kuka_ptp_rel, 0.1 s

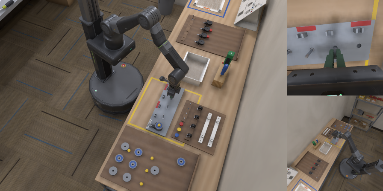R joints 2 59 64 0 57 -18, 676 -90 840, 0 0 -100, -27 96 0, 7. Torso joints 455. Base. Camera 1028 -820 2189, -32 39 -86, 77 64 0

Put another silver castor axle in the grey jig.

GRIP(0.0)
